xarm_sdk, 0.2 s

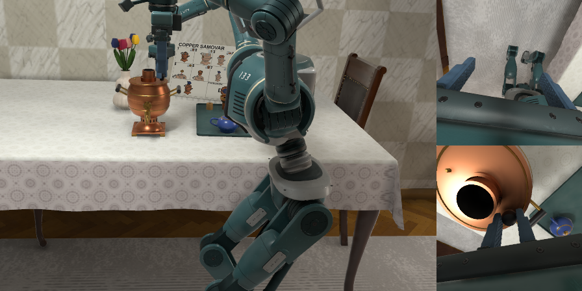R 364 -524 1024, 0 0 -100, -64 -77 0, 24. L 351 224 1230, 0 0 -100, 0 -100 0, 110. Base. Camera 335 1353 1466, -11 -92 -37, -99 10 5
right.set_servo_cartesian([363.6, -524.0, 1023.9, -179.8, 0.0, -39.8])
right.set_gripper_position(188)
left.set_servo_cartesian([351.5, 224.0, 1230.1, 180.0, -0.1, 0.1])
left.set_gripper_position(850)
base.move(0.0, 0.0, 0.0)

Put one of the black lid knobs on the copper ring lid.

right.set_servo_cartesian([363.6, -523.8, 1021.9, -179.8, 0.0, -34.9])
right.set_gripper_position(152)
left.set_servo_cartesian([351.7, 223.7, 1230.2, 180.0, 0.0, 0.1])
base.move(0.1, 0.1, 0.0)
